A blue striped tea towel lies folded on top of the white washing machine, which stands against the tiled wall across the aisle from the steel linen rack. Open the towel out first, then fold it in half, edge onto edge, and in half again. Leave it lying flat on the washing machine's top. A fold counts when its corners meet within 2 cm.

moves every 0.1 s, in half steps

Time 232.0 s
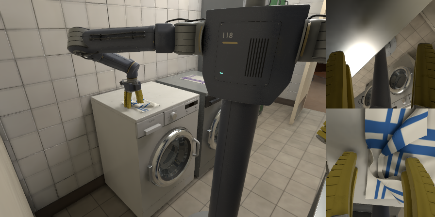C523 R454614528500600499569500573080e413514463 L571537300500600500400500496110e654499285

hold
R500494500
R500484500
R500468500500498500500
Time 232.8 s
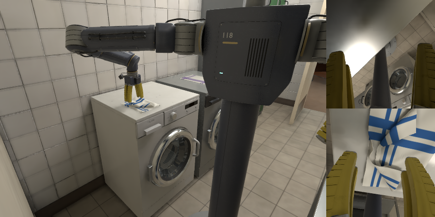C523 R455604529500600500560500580080e413512460 L571537300500600500400500496110e654499285

R511488512500466500500
R513492511500464500500
R514494513500462500500
R514494513500462500500
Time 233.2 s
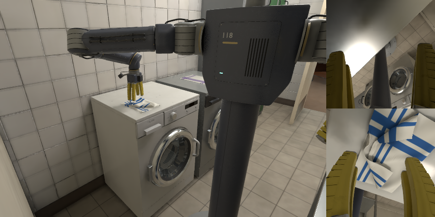C523 R458602531500600501536500593080e413515462 L571537300500600500400500496110e654499285

R514492513500462500500
R514492513500462500500
R514492513500462500500
R513492511500464500500
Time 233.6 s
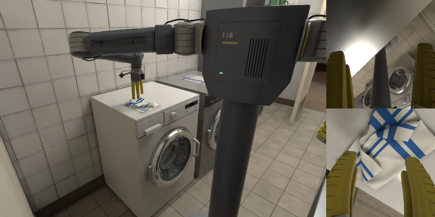C523 R460600534500600500508500600080e414518465 L571537300500600500400500496110e654499285

R513492511500464500500e502520512
R514492513500462500500
R514492513500462500500
R514492513500462500500
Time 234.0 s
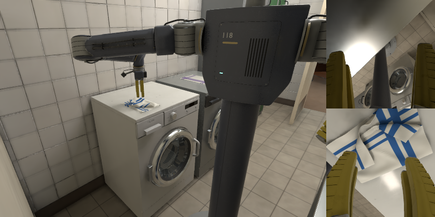C523 R463599536499600500483500599080e414521468 L571537300500600500400500496110e654499285

R514492513500462500500
R514492513500462500500
R513492511500462500500
R513492511500464500500
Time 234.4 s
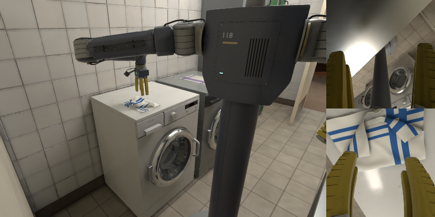C523 R466597539499600500453500588080e415524471 L571537300500600500400500496110e654499285

R514494513500464500500
R514494513500464500500
R513492511500466500500
R509494509500472500500
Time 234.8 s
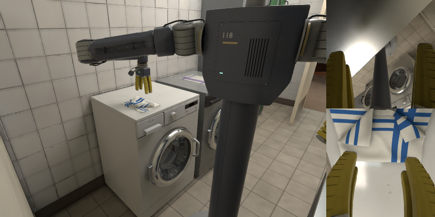C523 R469595542499600500432500573080e416526475 L571537300500600500400500496110e654499285

R506496506500480500500
R504498503500490500500
hold
hold
hold
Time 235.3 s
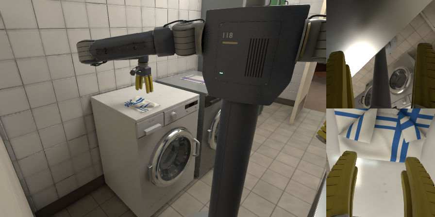C523 R470595543499600500427500569080e416526476 L571537300500600500400500496110e654499285

R505514504502500499530
R509528509
R512548514499502498500
R516564517499504498500
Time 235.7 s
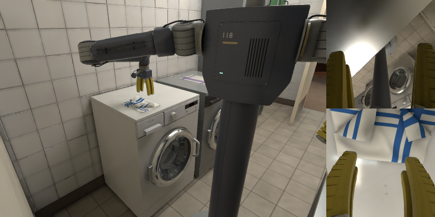C523 R471599544500600500427500569080e417528479 L571537300500600500400500496110e654499285

R516566517e511518530
R510558510502502499500
R505544504
R501532502
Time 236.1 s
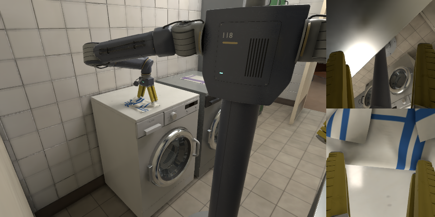C523 R474613547500600500429500570110e419530484 L571537300500600500400500496110e654499285

R500520500
R500510500
R500504500
hold
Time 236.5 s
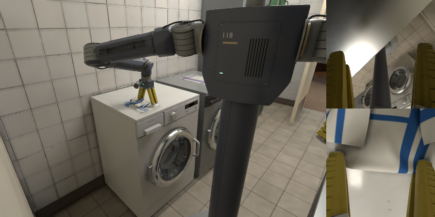C523 R474616547501600500429500570110e419531485 L571537300500600500400500496110e654499285

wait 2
R500502500
R500506500
R495510496
R487508489
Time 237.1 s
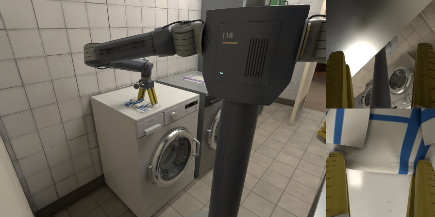C523 R474617547501600501429500570110e419531485 L571537300500600500400500496110e654499285

R473510474
R458508459
R444508446
R434508435498502501500
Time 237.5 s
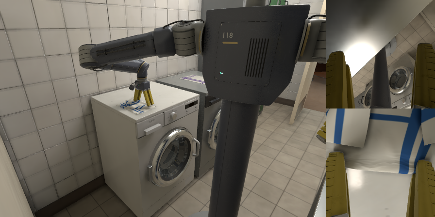C523 R466617539501600500429500570110e416532473 L571537300500600500400500496110e654498285

R428508427
R424508425
R426508428500500500500
R429508431
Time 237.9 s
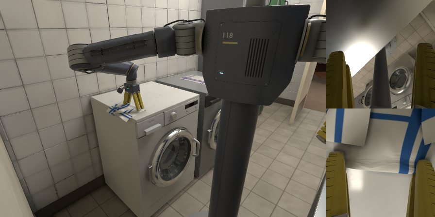C523 R451617525500600500430500571110e414529452 L571537300500600500400500496110e654498285

R439506440
R451506454
R473506476
R496506497
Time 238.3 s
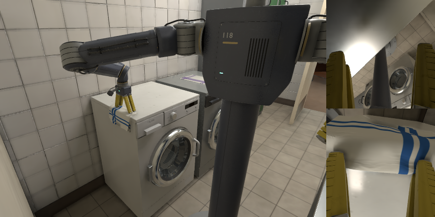C523 R441617516500600500430500571110e415527440 L571537300500600500400500496110e654498285

R521506518
R541506539
R559506557500502500500
R571506569
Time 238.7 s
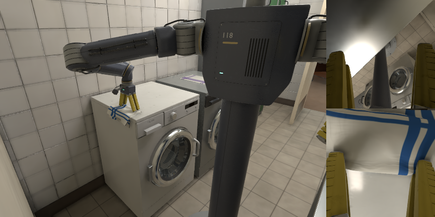C523 R447617521500600500430500571110e414529450 L571537300500600500400500496110e654499285

R577506572
R579504576
R573504570
R564504561
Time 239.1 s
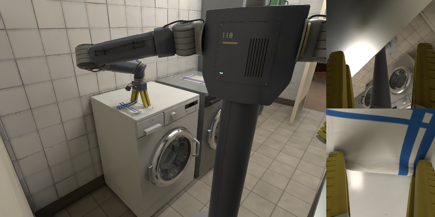C523 R464617538499600499430500572110e416531472 L571537300500600500400500496110e654499285

R549504546
R534504534
R519504519
R509504509
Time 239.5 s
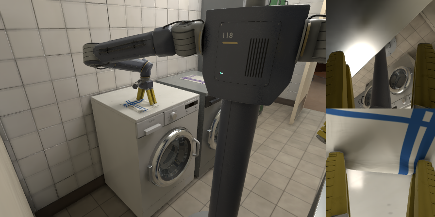C523 R472617545499600499430500572110e419531484 L571537300500600500400500496110e654499285

hold
hold
R500492500
R499480498
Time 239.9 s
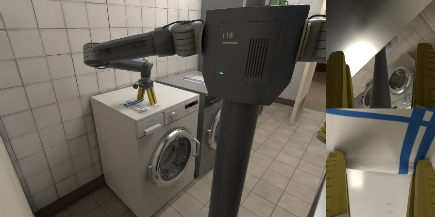C523 R472616546500600500430500572110e419531484 L571537300500600500400500496110e654499285

R495460496
R488440490
R478424484
R470416477500500500500
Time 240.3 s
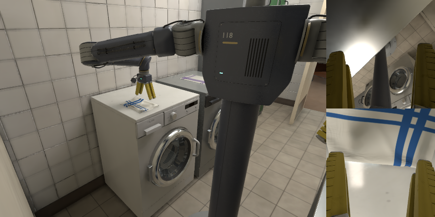C523 R470604544500600500430500572110e417529478 L571537300500600500400500496110e654498285

R464412474
R463412472
R463416472
R466422475
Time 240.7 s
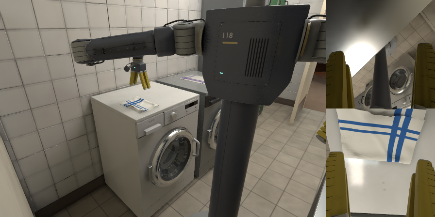C523 R462586538500600501430500572110e414524466 L571537300500600500400500496110e654498285

R476442481
R485462490
R493482495
hold
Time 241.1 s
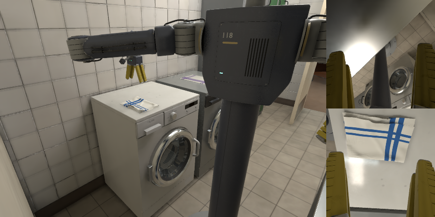C523 R458577535500600501430500572110e413520461 L571537300500600500400500496110e654498285

hold
hold
R501504497500506500486
R504508495500512500500
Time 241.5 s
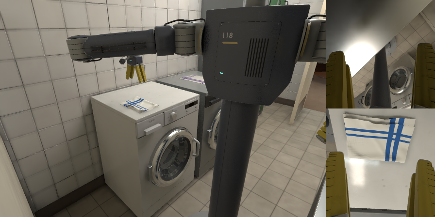C523 R459577535500600500432500574110e413520461 L571537300500600500400500496110e654499285

R510514493500522500500
R512520489500530500500
R513524486500534500500
R515524485500536500500
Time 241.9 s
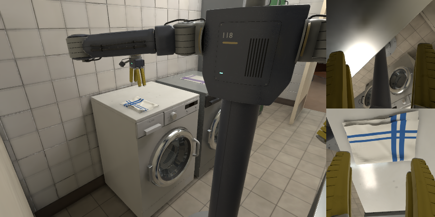C523 R461582532500600500450500587096e413519461 L571537300500600500400500496110e654499285

R516524487500536500500
R516524487500536500500
R515526485500536500500e499502498
R517524484500538500500
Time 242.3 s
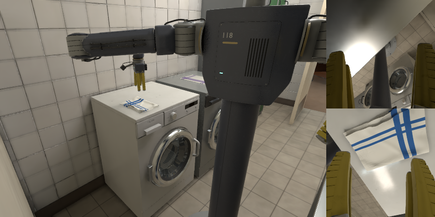C523 R465587529500600500475500597096e413519461 L571537300500600500400500496110e654499285

R516524487499538498500
R516524487499536498500
R515526485500536500500
R515524485500536500500
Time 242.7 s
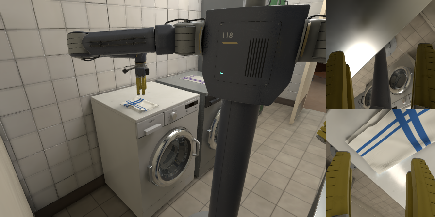C523 R468592526500600500503500600096e413517462 L571537300500600500400500496110e654499285

R515524485500536500500
R516524487500538500500
R517524484500538500500
R517526484500536500500
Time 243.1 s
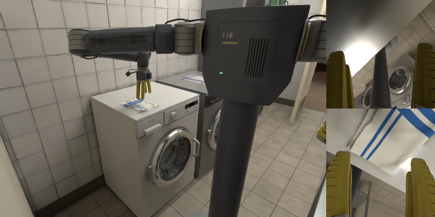C523 R472598523500600500530500595096e413516464 L571537300500600500400500496110e654499285

R515526485500536500500
R516524487500536500500
R516524487500536500500
R515524485500536500500
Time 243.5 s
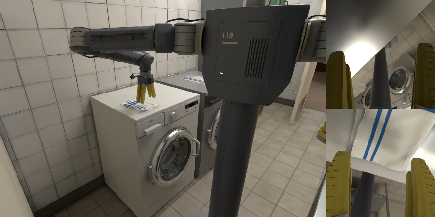C523 R475603520499600500555500584096e414514468 L571537300500600500400500496110e654499285

R513526486499536498500e503500514
R514528488499532498500
R510534493500524500500
R506538494500514500500
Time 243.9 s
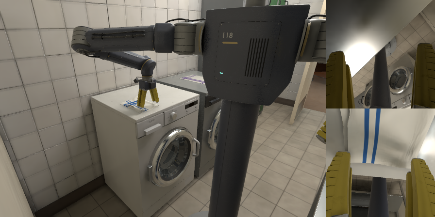C523 R477610518499600500571501570096e414514472 L571537300500600500400500496110e654499285

R503536496500506500500
R502530499
R500520500
R500512500
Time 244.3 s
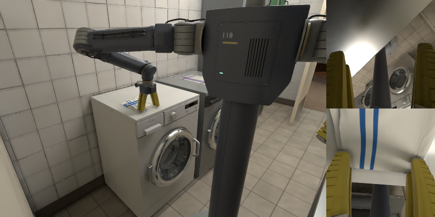C523 R477616518499600500572501569096e415515475 L571537300500600500400500496110e654499285

R500506500
hold
hold
R500504500
